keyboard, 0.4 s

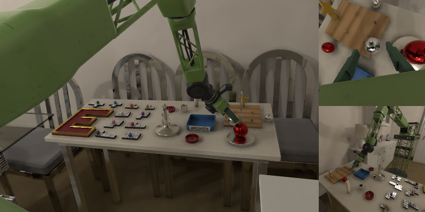R 254 543 1038, 58 77 26, 41 0 -91, 73. Base. Camera 601, -4 41 91, 100 10 0

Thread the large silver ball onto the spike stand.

> d1 f2
